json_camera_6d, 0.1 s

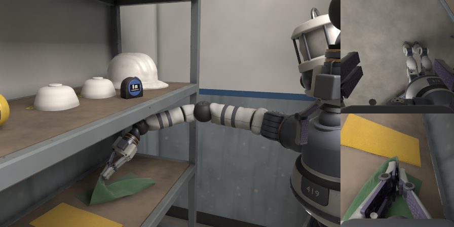R -241 224 1015, -52 73 -44, -86 -43 29, 2. L 269 71 447, 0 97 23, -39 -21 90, 120. Camera 1309, 0 -97 -23
{"right": {"position": [-0.241, 0.224, 1.015], "rotation": [-0.025, -0.527, -0.850, -0.856, -0.427, 0.290], "gripper": 0.002}, "left": {"position": [0.269, 0.071, 0.447], "rotation": [-0.921, 0.092, -0.378, -0.389, -0.214, 0.896], "gripper": 0.120}}

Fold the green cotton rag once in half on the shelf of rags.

{"right": {"position": [-0.259, 0.253, 1.005], "rotation": [-0.082, -0.454, -0.887, -0.865, -0.410, 0.289], "gripper": 0.000}, "left": {"position": [0.269, 0.071, 0.447], "rotation": [-0.921, 0.093, -0.378, -0.389, -0.214, 0.896], "gripper": 0.120}}
